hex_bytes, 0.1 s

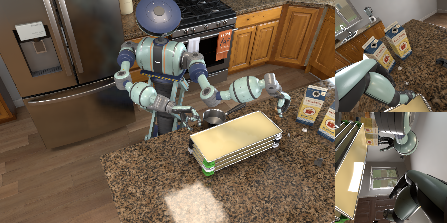R 106 939 938, 39 41 -82, 88 -42 20, 15, tips 15 26 124, 15 68 125, 6 44 74, -10 40 66. L 555 954 1052, -1 99 -10, -89 -6 -44, 30, tips 53 -19 120, 21 -63 125, 4 -64 126, -13 -64 122. Camera 1168, -2 67 75, 100 2 0

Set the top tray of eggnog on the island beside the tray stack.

8667C7836800800800D708008008008008008008008008008008008007F67FA884800800800B0F800800800800800800800800800800800800
